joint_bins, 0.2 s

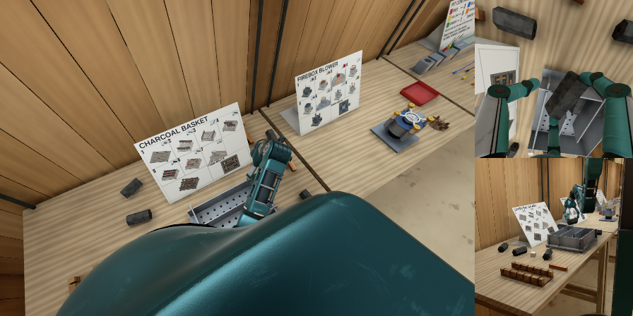R joints 66 14 104 23 -84 148, 291 -366 141, 0 0 -100, -87 49 0, 82, tips 0 -35 152, 49 28 153, -49 28 153. Torso joints 830. Base. Camera 80 -46 850, 38 -35 -86, -67 -74 0

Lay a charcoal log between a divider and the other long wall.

118 115 148 133 118 120 116 128 128 128 128 128 128 128 128 128 128 128 128 128
